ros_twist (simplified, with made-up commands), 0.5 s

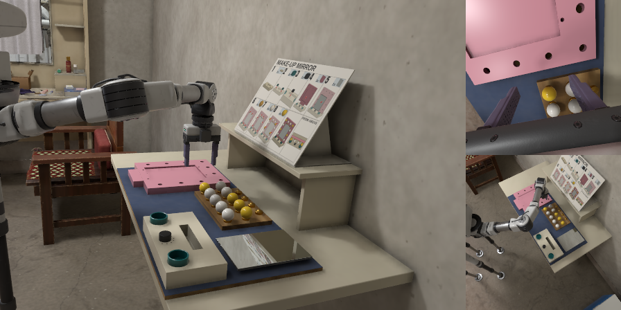R 724 285 112, 0 -1 -100, 91 42 -1, 80. Base. Camera 852 -920 501, -2 96 -28, 100 4 7

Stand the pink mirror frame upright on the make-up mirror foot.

twist: {linear: {x: 0.022, y: 0.237, z: -0.054}, angular: {x: 0.00, y: 0.00, z: 0.00}}
gripper: {position: 0.080}
cmd_vel: {linear: {x: 0.000, y: 0.000}, angular: {z: 0.000}}
